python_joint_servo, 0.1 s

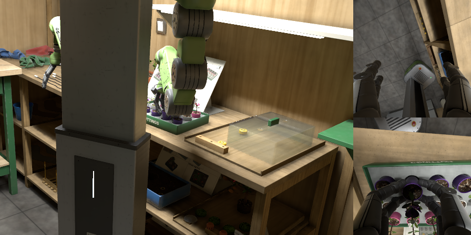R joints -31 -5 34 89 114 149 78, 437 -11 907, 10 -4 -99, 35 94 0, 23, tips 18 -19 145, 18 20 145, -18 18 145, -18 -18 145. L joints 46 -30 84 61 113 156 -163, 333 461 981, 0 0 -100, 64 -77 0, 126, tips 18 74 147, 18 -74 147, -18 -74 147, -18 74 147. Torso joints 762. Base. Camera -1144 -560 1473, 90 29 -33, 33 -94 8
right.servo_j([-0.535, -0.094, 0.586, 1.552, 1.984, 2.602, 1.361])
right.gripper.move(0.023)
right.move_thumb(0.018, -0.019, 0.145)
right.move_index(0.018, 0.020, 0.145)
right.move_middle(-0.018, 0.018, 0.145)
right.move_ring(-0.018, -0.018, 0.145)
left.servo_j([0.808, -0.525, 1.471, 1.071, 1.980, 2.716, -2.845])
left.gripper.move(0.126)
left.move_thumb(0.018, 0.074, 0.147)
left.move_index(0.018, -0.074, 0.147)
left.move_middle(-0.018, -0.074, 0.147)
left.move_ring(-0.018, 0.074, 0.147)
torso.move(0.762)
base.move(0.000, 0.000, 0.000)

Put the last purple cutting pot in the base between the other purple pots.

right.servo_j([-0.536, -0.085, 0.558, 1.559, 2.008, 2.574, 1.386])
right.gripper.move(0.008)
right.move_thumb(0.018, -0.014, 0.143)
right.move_index(0.019, 0.011, 0.143)
right.move_middle(-0.017, 0.014, 0.144)
right.move_ring(-0.017, -0.012, 0.144)
